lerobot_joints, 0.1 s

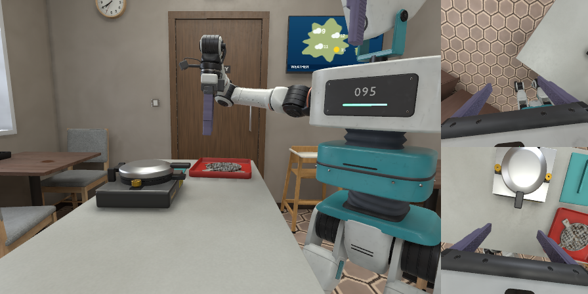R joints 121 82 -90 118 -73 114 -99, 329 -392 225, 3 -2 -100, -67 -74 -1, 128. L joints 131 22 -97 63 -59 114 -134, 475 157 387, 0 0 -100, 0 -100 0, 128. Torso joints 336. Base. Camera 829 217 290, -67 -73 -15, -74 67 1
{"right_j1.pos": 121.4, "right_j2.pos": 82.4, "right_j3.pos": -90.3, "right_j4.pos": 118.2, "right_j5.pos": -73.0, "right_j6.pos": 114.1, "right_j7.pos": -98.7, "right_grip.pos": 100, "left_j1.pos": 131.0, "left_j2.pos": 21.7, "left_j3.pos": -96.8, "left_j4.pos": 62.8, "left_j5.pos": -58.8, "left_j6.pos": 114.3, "left_j7.pos": -134.3, "left_grip.pos": 100, "t1.pos": 335.8, "forward.pos": 0.0, "left.pos": 0.0, "turn_left.pos": 0.0}

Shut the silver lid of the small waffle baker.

{"done": true}
